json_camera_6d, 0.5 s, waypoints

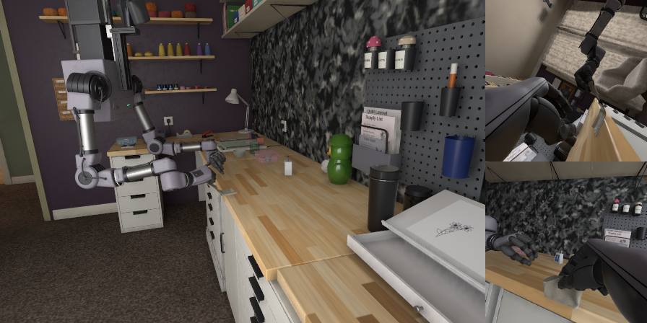R -148 85 1325, 34 44 83, 72 -69 7, 0, tips 15 41 126, 21 54 126, 5 51 127, -12 42 60, -27 38 55. L -109 46 1481, 50 65 -57, 20 56 81, 19, tips 15 -30 124, 22 -63 126, 5 -64 125, -11 -40 66, -27 -38 59. Base. Camera 495, -4 -97 -26
{"right": {"position": [-0.148, 0.085, 1.325], "rotation": [-0.607, -0.567, 0.557, 0.716, -0.694, 0.074], "gripper": 0.000, "thumb": [0.015, 0.041, 0.126], "index": [0.021, 0.054, 0.126], "middle": [0.005, 0.051, 0.127], "ring": [-0.012, 0.042, 0.060], "little": [-0.027, 0.038, 0.055]}, "left": {"position": [-0.109, 0.046, 1.481], "rotation": [-0.842, 0.519, -0.147, 0.201, 0.555, 0.807], "gripper": 0.019, "thumb": [0.015, -0.030, 0.124], "index": [0.022, -0.063, 0.126], "middle": [0.005, -0.064, 0.125], "ring": [-0.011, -0.040, 0.066], "little": [-0.027, -0.038, 0.059]}, "base": [0.000, 0.000, 0.000]}

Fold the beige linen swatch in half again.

{"right": {"position": [-0.125, 0.077, 1.334], "rotation": [-0.482, -0.665, 0.571, 0.869, -0.448, 0.212], "gripper": 0.000, "thumb": [0.015, 0.052, 0.123], "index": [0.021, 0.048, 0.124], "middle": [0.005, 0.045, 0.124], "ring": [-0.011, 0.041, 0.060], "little": [-0.027, 0.039, 0.054]}, "left": {"position": [-0.109, 0.045, 1.482], "rotation": [-0.842, 0.519, -0.147, 0.201, 0.555, 0.807], "gripper": 0.019, "thumb": [0.015, -0.031, 0.124], "index": [0.022, -0.063, 0.126], "middle": [0.005, -0.064, 0.125], "ring": [-0.012, -0.040, 0.065], "little": [-0.027, -0.038, 0.059]}, "base": [0.000, 0.000, 0.000]}
